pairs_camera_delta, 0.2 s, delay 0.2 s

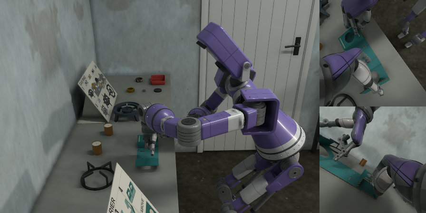R -22 165 1684, -63 72 30, -77 -55 -32, 0, tips 21 44 80, 17 48 125, 6 44 75, -10 40 66. L -35 225 1514, 4 99 -16, 1 -16 -99, 67, tips 16 8 124, 15 -104 124, 6 -44 72, -10 -40 65. Base. Camera 946, -3 -89 -45

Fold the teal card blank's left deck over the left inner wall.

R: position x=-1 y=+8 z=+6 rotation rx=+0.5 ry=+0.6 rz=-0.7 thumb thumb_x=+0 thumb_y=+1 thumb_z=-1 index index_x=-3 index_y=+0 index_z=-1 middle middle_x=+0 middle_y=+0 middle_z=+0 ring ring_x=+0 ring_y=+0 ring_z=+0 | L: position x=-2 y=+2 z=+0 rotation rx=+2.1 ry=-0.1 rz=+0.0 grip=+5 thumb thumb_x=-1 thumb_y=+4 thumb_z=+0 index index_x=+0 index_y=-1 index_z=+0 middle middle_x=+0 middle_y=-1 middle_z=+2 ring ring_x=+0 ring_y=+0 ring_z=+0 | base forward=+0 left=+0 turn_left=+0.0
